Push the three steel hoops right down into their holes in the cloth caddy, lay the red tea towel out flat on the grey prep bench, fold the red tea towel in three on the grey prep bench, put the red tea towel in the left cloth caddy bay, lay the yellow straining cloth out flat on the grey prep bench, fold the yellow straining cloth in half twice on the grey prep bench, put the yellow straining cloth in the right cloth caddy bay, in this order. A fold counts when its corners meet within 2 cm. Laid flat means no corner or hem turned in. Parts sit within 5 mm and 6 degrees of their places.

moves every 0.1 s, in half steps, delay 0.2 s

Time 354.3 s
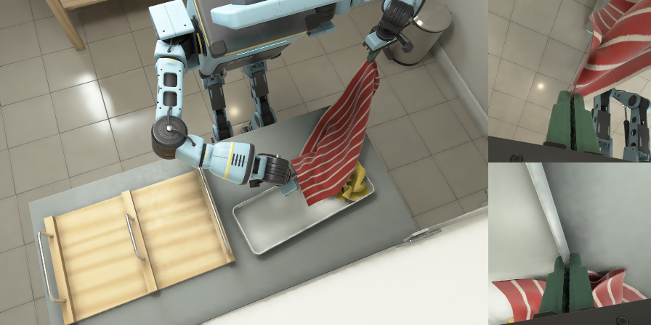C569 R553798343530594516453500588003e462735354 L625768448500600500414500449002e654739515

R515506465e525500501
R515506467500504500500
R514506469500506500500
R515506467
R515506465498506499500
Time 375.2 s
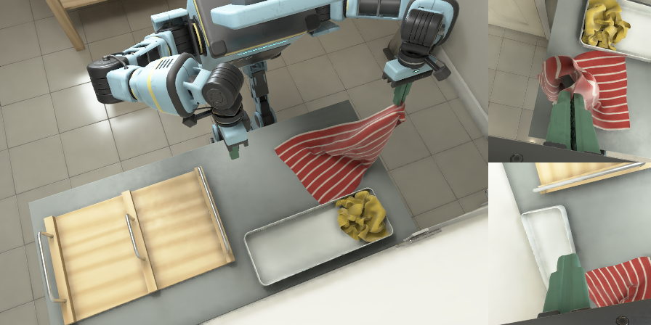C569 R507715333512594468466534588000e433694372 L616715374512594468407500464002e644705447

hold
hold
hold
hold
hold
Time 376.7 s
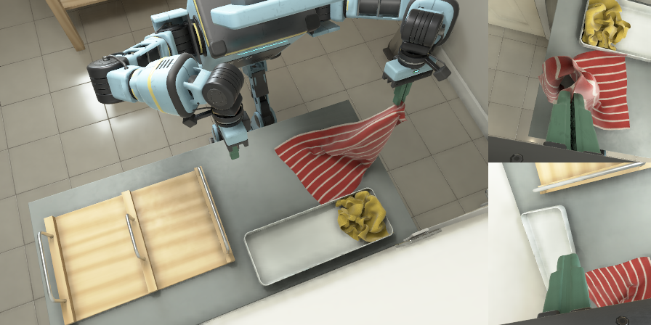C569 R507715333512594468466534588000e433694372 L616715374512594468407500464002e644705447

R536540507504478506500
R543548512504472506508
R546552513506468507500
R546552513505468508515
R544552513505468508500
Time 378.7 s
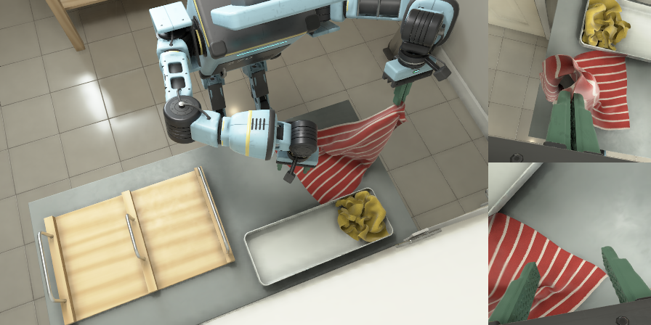C569 R552768344503600498401503510070e474716358 L616715374512594468407500464002e644705447

R511514504
R502504501500498500500
hold
hold
R501500503
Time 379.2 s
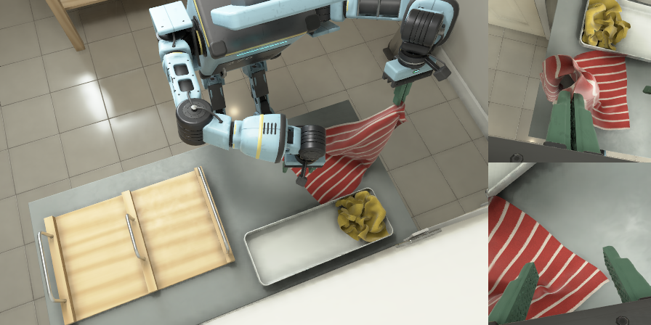C569 R556773345500600500400500498070e481720359 L616715374512594468407500464002e644705447

hold
R500502506500496500497
R496508516500490500500
R492518531500482500490
R488526547500476500495
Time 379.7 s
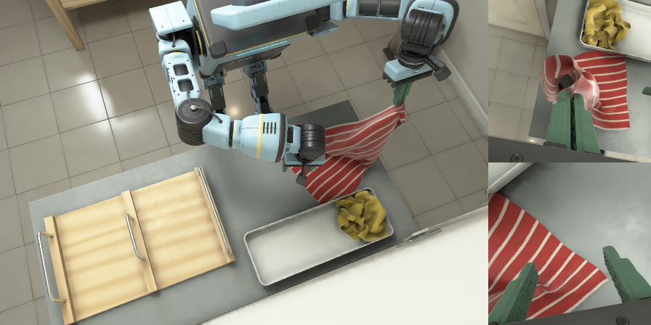C569 R556773347500600500400500496067e480720359 L616715374512594468407500464002e644705447

R486530554500472500496
R486530554500470500500e482504495
R486530553500470500492
R486530553500470500500
R486532553502470501494
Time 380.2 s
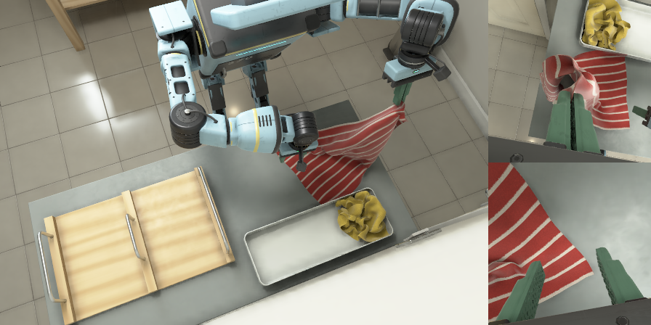C569 R553780360500600499404500472051e476722357 L616715374512594468407500464002e644705447

R489530551502470501500
R490528548500474500497
R491522540500480500500
R494512526500488500500
R498504510500494500500
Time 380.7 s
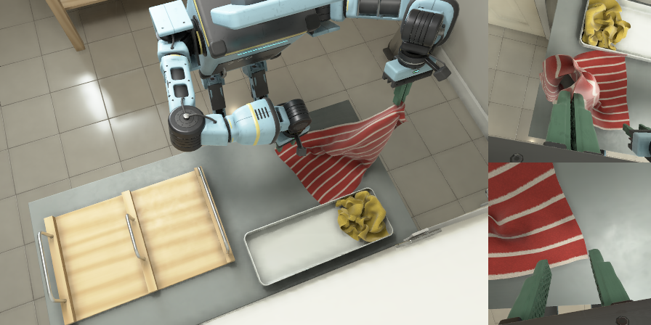C569 R550789373500600499415500448042e475726356 L616715374512594468407500464002e644705447

hold
R500500500
hold
R499508502
R499522508500498500500
R498534510500496500500
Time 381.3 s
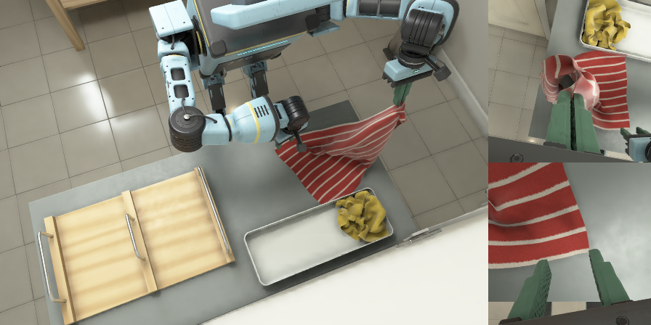C569 R549790376500600500417500444042e475726356 L616715374512594468407500464002e644705447

R497538503
R498536499e501512498
R498532499
R500524500
R499518497
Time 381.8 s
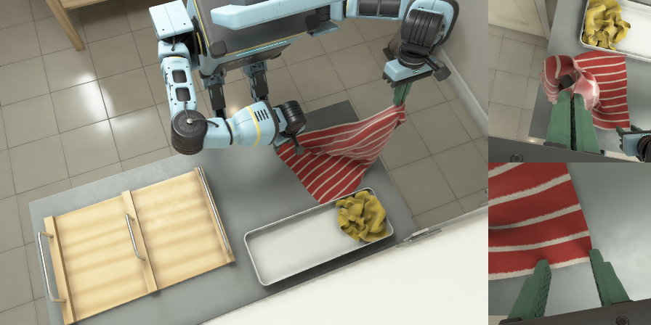C569 R549798377500600500418500443042e476730356 L616715374512594468407500464002e644705447

R499512497
R500508500
R499506502
hold
R500502500
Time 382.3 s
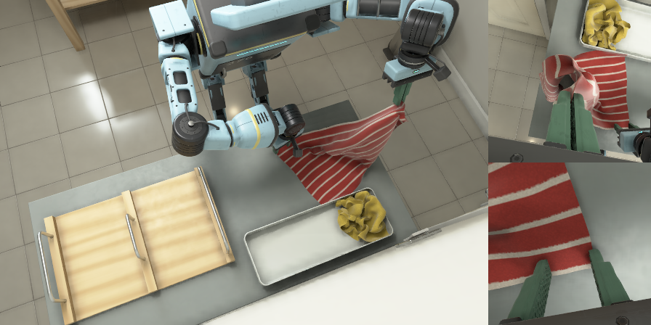C569 R549803377500600500418500443042e476733355 L616715374512594468407500464002e644705447

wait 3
R500502500502500501495
hold
R500502500500500500500
hold
R500502500500500500495
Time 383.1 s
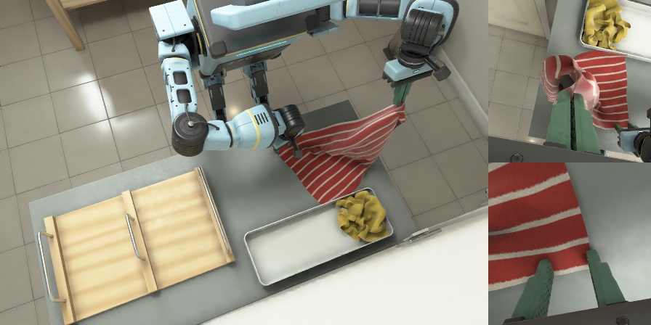C569 R549803377500600500418500443037e476733355 L616715374512594468407500464002e644705447

hold
hold
hold
R500502500500500500495
hold
hold
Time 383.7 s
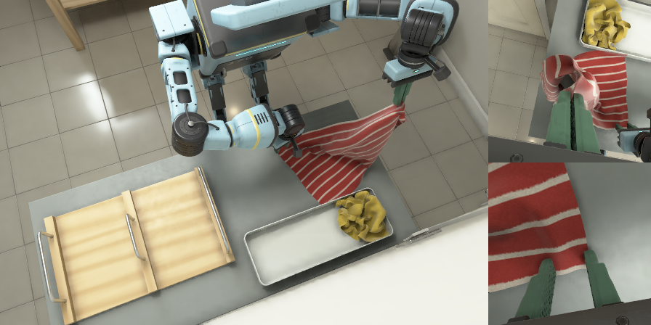C569 R549803377500600500418500442027e476733355 L616715374512594468407500464002e644705447

hold
R500502500500500500494
hold
hold
hold
R500502500500500500495
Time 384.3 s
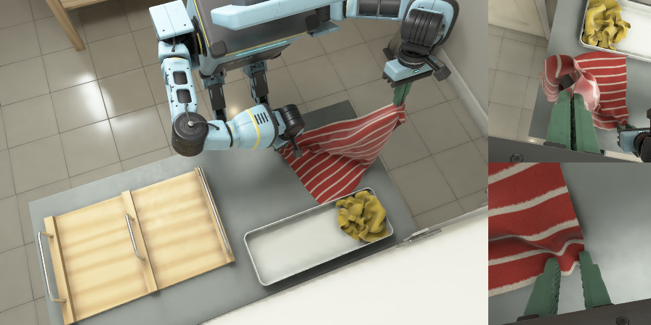C569 R549803377500600500418500442022e476733355 L616715374512594468407500464002e644705447

hold
hold
hold
R500502500500500500495
hold
hold
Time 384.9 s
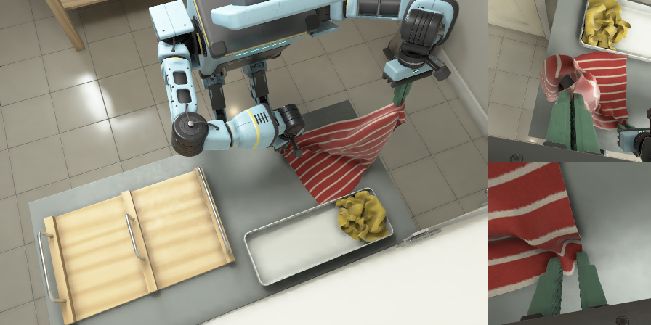C569 R549803377500600500418500442017e476733355 L616715374512594468407500464002e644705447

hold
R498502499500500500496
hold
R500502500
hold
R500502500499500502497
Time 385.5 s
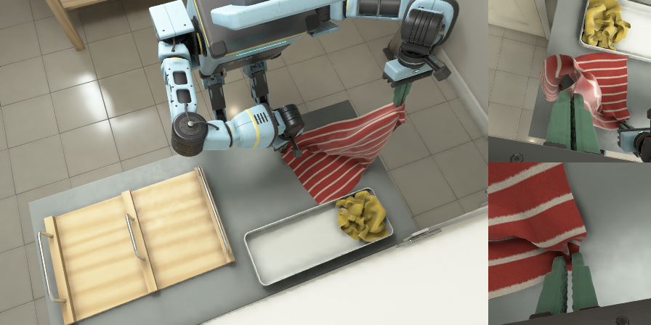C569 R549803377501600500418500442007e476733355 L616715374512594468407500464002e644705447

hold
R500502500500500500504
hold
R500502500500500500495
hold
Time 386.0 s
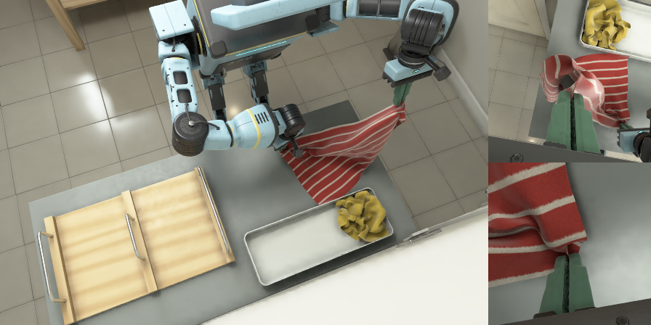C569 R549803377500600500418500442002e476733355 L616715374512594468407500464002e644705447

hold
hold
hold
hold
hold
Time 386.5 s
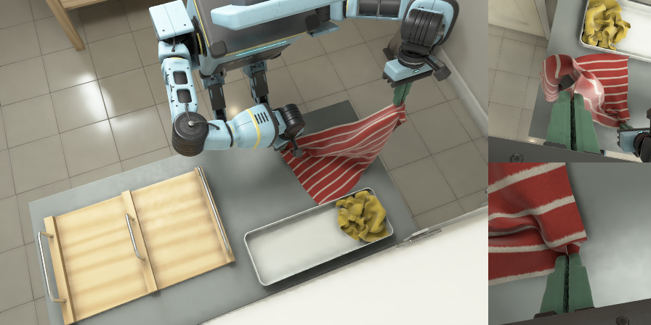C569 R549803377500600499418500442002e476733355 L616715374512594468407500464002e644705447

hold
hold
hold
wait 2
R501484498500502500500 L501500498
R504464495 L501500496
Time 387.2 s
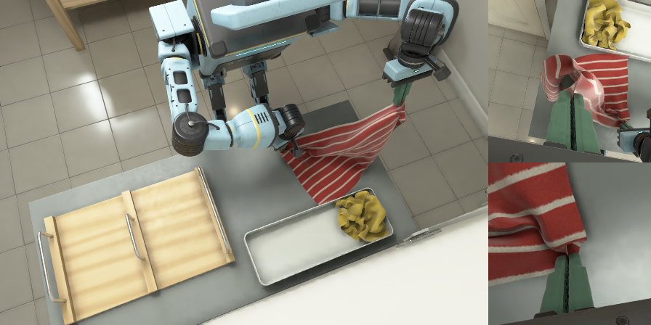C569 R549803377500600499418500442002e476733355 L616715374512594468407500464002e644705447

R505448491502504501500 L504500495
R504442489 L505502493
R505442482498504499500 L505502491
R506444479498504499500 L505502491
R507446475496504499500 L505500491
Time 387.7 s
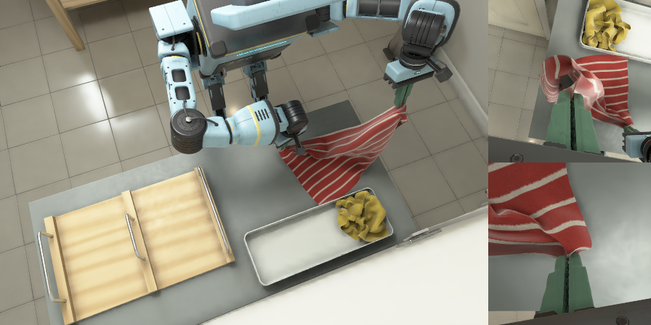C569 R549794375500600500417500444002e475728356 L616715374512594468407500464002e644705447

R510446469494506498500e498466506 L505500491
R509450465494506498500 L504500491
R507452464494504498500 L503500493
R507452466493504497500 L503504493
R509446465493506497500 L505502493
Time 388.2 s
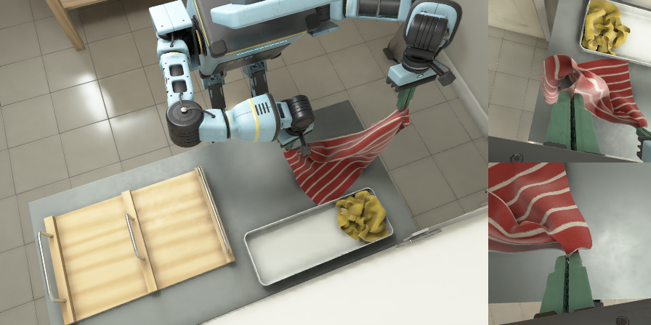C569 R552778367501600496414499448002e475720357 L618715371512594468407500464002e643704446

R510448463494506498500 L505502493
R511448459495504496500 L507502492
R509450460493504497500 L505502491
R505450464493506497500 L505502491
R505448465493506497500 L505500493
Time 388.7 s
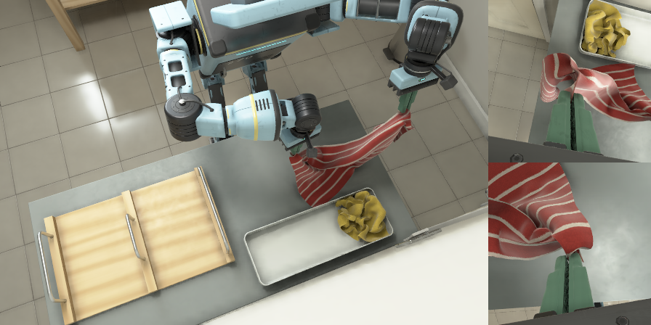C569 R554764357504600491412499452002e475714359 L619716369512594468407500464002e643705445

R503446465491504495500 L505500493
R503446465491504495500e499470513 L505502491
R504446463491506496500 L505502491
R505448465489506496500 L505502493
R506448468490506494500 L505500493
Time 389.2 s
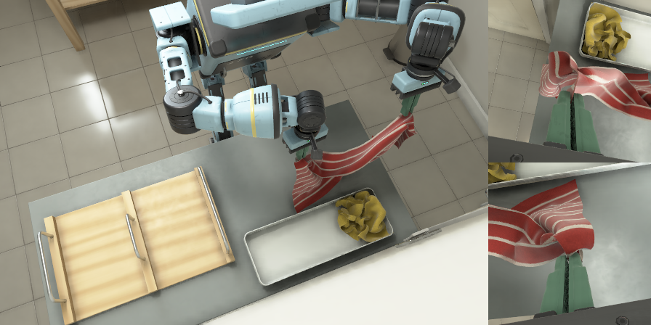C569 R555751348507599484410499456002e475707362 L620716367512594468407500464002e642705443

R507446466490506494500 L503502493
R507448466491504495500 L503502493e498494499
R505450465491504496500 L505504491
R504454467491506496500 L507502492
R503460471491504496500 L505504493
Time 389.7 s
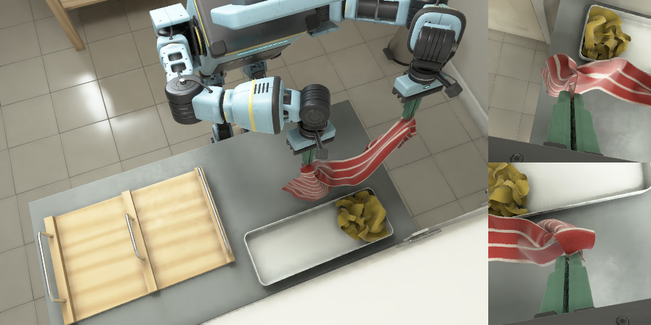C569 R557736339510596475408499461002e478701365 L621717365512594468407500464002e642705443

R502462477493502495500 L502500494
R500478489497502497500
hold
hold
hold
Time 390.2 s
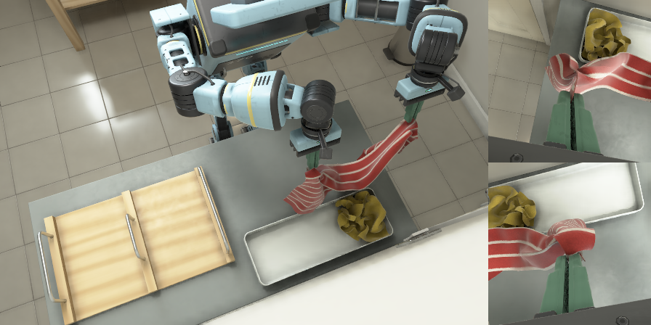C569 R557725331513594468407500464002e480698368 L623717363512594468407500464002e641705442

hold
hold
hold
hold
hold
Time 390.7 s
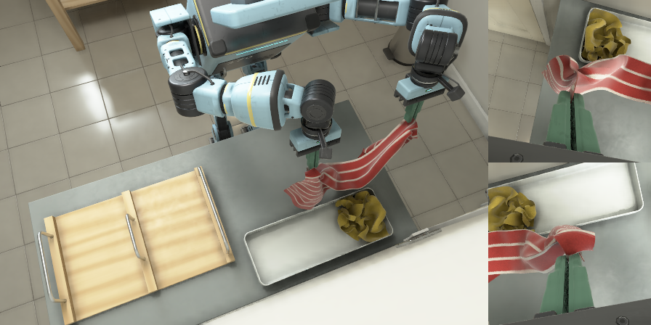C569 R557725331513594468407500464002e480698368 L623717363512594468407500464002e641705442

hold
hold
hold
hold
hold
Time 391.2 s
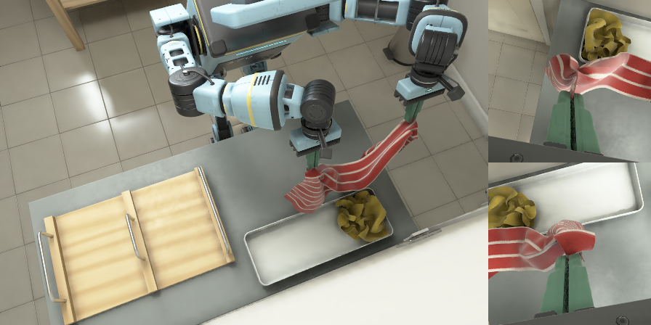C569 R557725331513594468407500464002e480698368 L623717363512594468407500464002e641705442

hold
hold
hold
hold
hold
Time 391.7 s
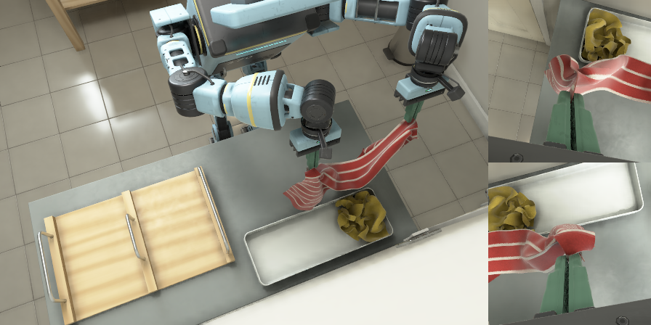C569 R557725331513594468407500464002e480698368 L623717363512594468407500464002e641705442

hold
hold
hold
hold
hold
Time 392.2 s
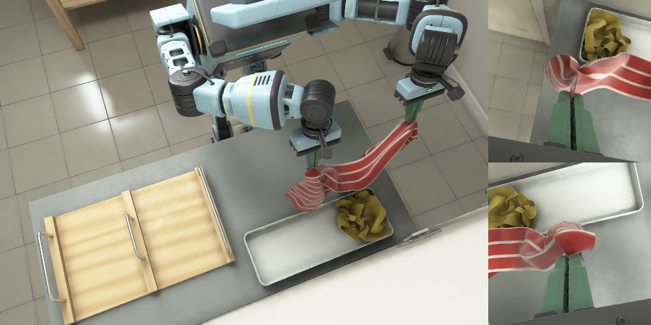C569 R557725331513594468407500464002e480698368 L623717363512594468407500464002e641705442

hold
hold
hold
hold
hold
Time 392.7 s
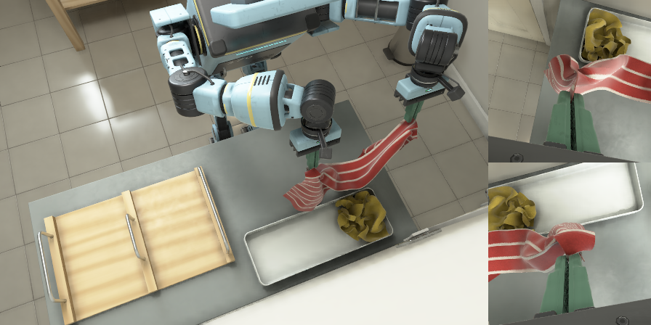C569 R557725331513594468407500464002e480698368 L623717363512594468407500464002e641705442

hold
hold
hold
hold
hold
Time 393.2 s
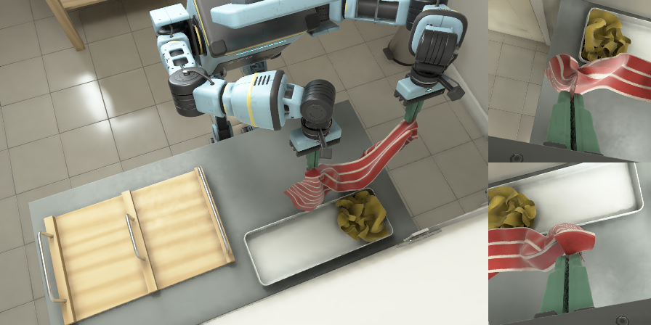C569 R557725331513594468407500464002e480698368 L623717363512594468407500464002e641705442

hold
hold
hold
hold
hold
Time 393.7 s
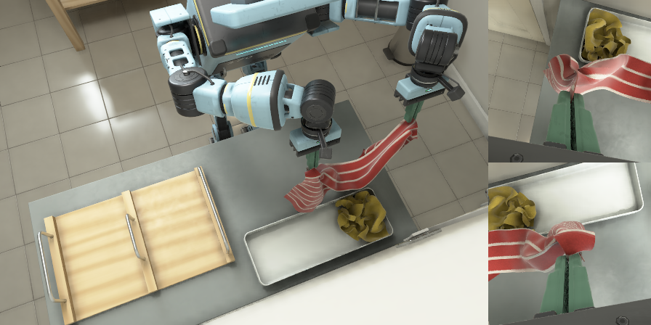C569 R557725331513594468407500464002e480698368 L623717363512594468407500464002e641705442

hold
hold
hold
hold
hold
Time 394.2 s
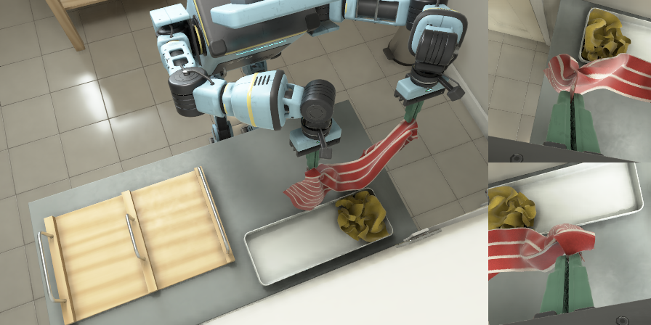C569 R557725331513594468407500464002e480698368 L623717363512594468407500464002e641705442

hold
hold
hold
hold
hold
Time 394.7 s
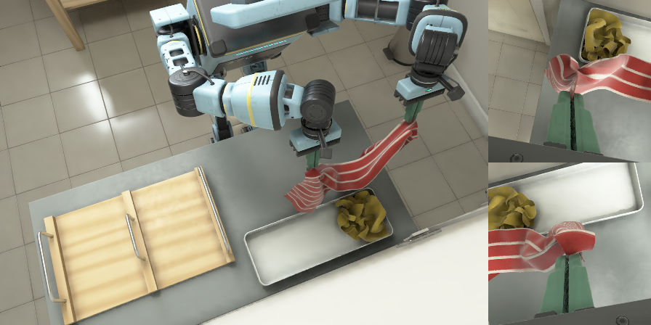C569 R557725331513594468407500464002e480698368 L623717363512594468407500464002e641705442

hold
hold
hold
hold
hold
hold
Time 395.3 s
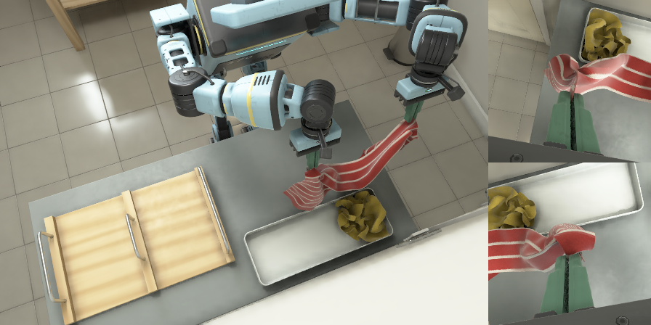C569 R557725331513594468407500464002e480698368 L623717363512594468407500464002e641705442

hold
hold
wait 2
R493500497 L498502499
R482500495 L496504499
R474500494 L493506495
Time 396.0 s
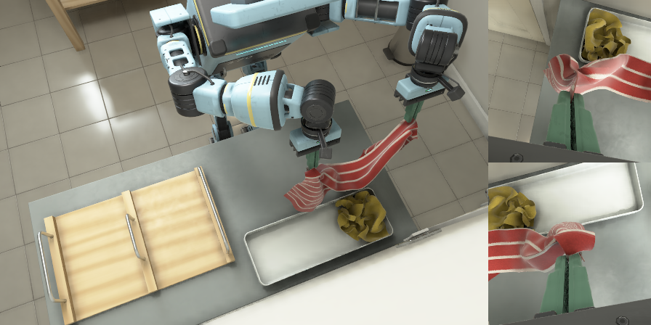C569 R557725331513594468407500464002e480698368 L623717363512594468407500464002e641705442

R469500492502500501500 L491508495502500501500
R462500492 L491510495
R457500490 L491510496
R453500488502500501500 L491510496
R449502489 L491510496502502501500
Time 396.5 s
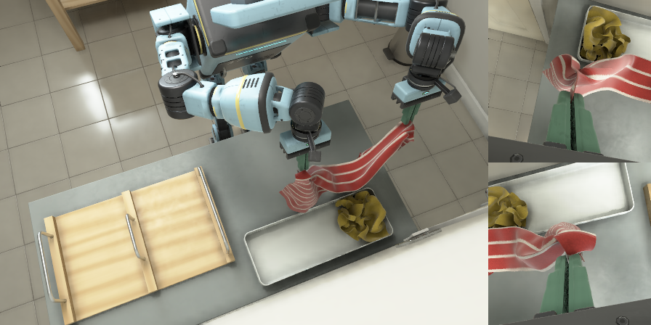C569 R551725330512594468407500464002e473698366 L621719362512594469407500464002e641706441

R449504489502502501500 L491510496
R449504489 L491510496
R450504490502500501500 L491510496
R452502492 L489512496502500501500
R452502490502500501500 L488512493
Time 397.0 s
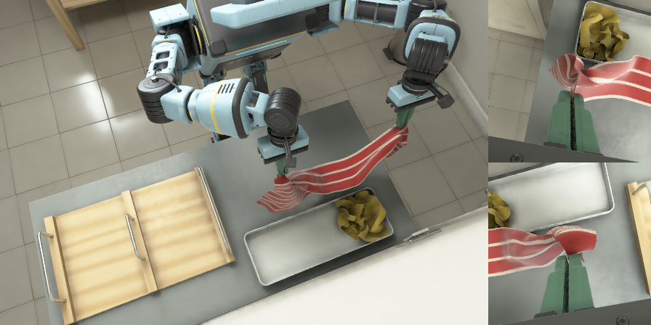C569 R536725327512594469407500464002e460700364 L618722361511595469406500465002e641707439

R453500488 L490510492
R457500490502500501500 L492508493502500501500
R464498493e472498506 L493506495
R472500496 L494506498e496498499
R480500497 L496504499
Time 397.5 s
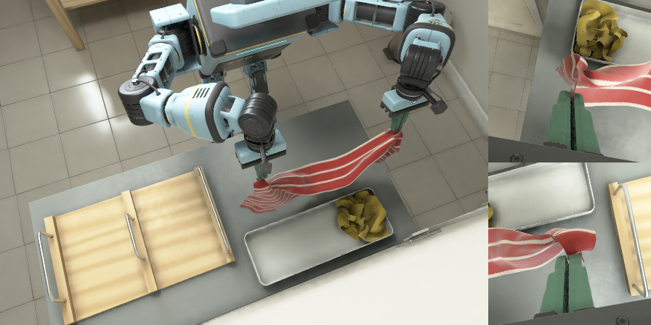C569 R525726324512595470407500464002e449702363 L616725359511595470406500465002e640708437

R490498498
hold
hold
hold
hold
